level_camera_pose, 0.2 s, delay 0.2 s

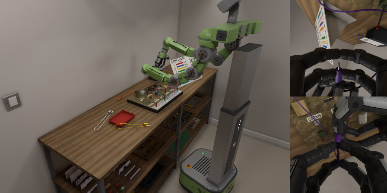R 124 662 1877, -34 94 -9, -73 -32 -60, 2, tips 18 -10 146, 18 8 146, -18 7 147, -18 -4 148. L 139 711 1846, 53 42 74, -85 31 44, 0, tips 18 7 129, 18 -4 129, -18 -10 129, -18 12 130. Base. Camera 921, 0 47 89, 100 0 0
R531665719466594491427468440002t500500500i500500500m500500500r500500500 L535678711553542574415531544000t500500500i500500500m500500500r500500500 B500500500

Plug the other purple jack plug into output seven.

R531665719466594491427468440000t500508496i500487494m500484493r500517492 L535678711553542574415531544057t500529508i500466509m500472509r500528509
